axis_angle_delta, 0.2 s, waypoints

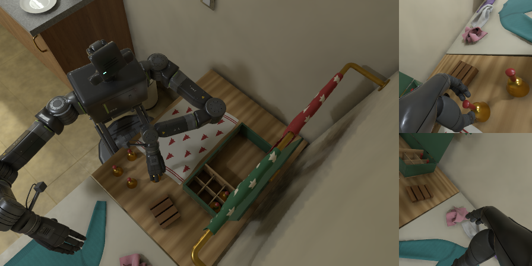R 520 -381 1062, 0 0 -100, 85 52 0, 96, tips 15 -12 123, 21 106 124, 4 106 125, -13 107 122, -28 104 102. L 425 -21 839, 5 -2 -100, -94 33 -5, 29, tips 15 -25 124, 23 -69 125, 6 -69 125, -10 -40 66, -21 -39 60. Base. Camera 784 -98 2052, -32 28 -91, 54 84 7

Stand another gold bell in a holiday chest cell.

right position: 0.0 0.0 0.0; rotation: 0.63 -0.77 -0.11 0.1; thumb: 0.0 0.0 0.0; index: 0.0 0.0 0.0; middle: 0.0 0.0 0.0; ring: 0.0 0.0 0.0; little: 0.0 0.0 0.0
left position: 0.0 0.0 -0.3; rotation: -0.06 -0.36 0.93 0.1; gripper: 2.9; thumb: 0.0 -0.1 0.0; index: 0.0 0.0 0.0; middle: 0.0 0.0 0.0; ring: 0.0 0.0 0.0; little: 0.1 0.0 -0.1
base: 0.0 0.0 0.0
